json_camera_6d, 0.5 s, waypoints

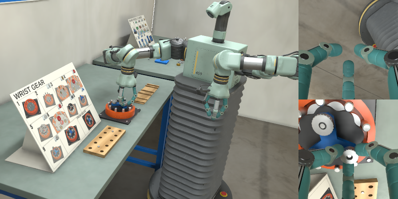R -119 13 1467, -11 92 39, 59 37 -72, 19, tips 0 -16 146, 17 10 146, -15 9 146. L 273 65 1290, -10 91 39, -75 -33 57, 21, tips 0 18 146, 16 -9 147, -16 -9 147. Base. Camera 676, 11 -91 -39
{"right": {"position": [-0.119, 0.013, 1.467], "rotation": [0.803, -0.148, 0.577, 0.585, 0.374, -0.719], "gripper": 0.019, "thumb": [0.000, -0.016, 0.146], "index": [0.017, 0.010, 0.146], "middle": [-0.015, 0.009, 0.146]}, "left": {"position": [0.273, 0.065, 1.290], "rotation": [-0.652, 0.234, -0.721, -0.751, -0.331, 0.572], "gripper": 0.021, "thumb": [0.000, 0.018, 0.146], "index": [0.016, -0.009, 0.147], "middle": [-0.016, -0.009, 0.147]}, "base": [0.000, 0.000, 0.000]}

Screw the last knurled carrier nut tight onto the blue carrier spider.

{"right": {"position": [-0.118, 0.013, 1.468], "rotation": [0.919, 0.241, -0.313, -0.380, 0.325, -0.866], "gripper": 0.005, "thumb": [0.000, -0.003, 0.139], "index": [0.000, 0.000, 0.135], "middle": [0.002, -0.001, 0.137]}, "left": {"position": [0.273, 0.065, 1.290], "rotation": [-0.652, 0.230, -0.723, -0.751, -0.330, 0.572], "gripper": 0.022, "thumb": [0.000, 0.018, 0.146], "index": [0.016, -0.009, 0.146], "middle": [-0.017, -0.009, 0.146]}, "base": [0.000, 0.000, 0.000]}
